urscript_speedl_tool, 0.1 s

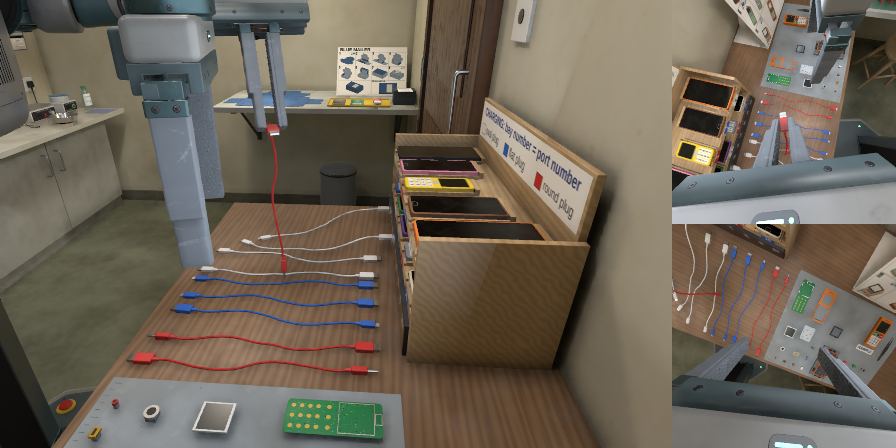R -124 163 346, 0 100 0, 18 0 -98, 128. L -85 116 532, 13 91 -40, -96 0 -29, 15. Camera 416, 0 45 89, 100 0 0

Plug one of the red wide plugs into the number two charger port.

speedl(in_tool([0.000, 0.000, 0.000, 0.00, 0.00, 0.00]), a=5) # right
rq_move(0) # right
speedl(in_tool([-0.012, -0.002, -0.101, 0.11, 0.01, -0.26]), a=5) # left
rq_move(255) # left
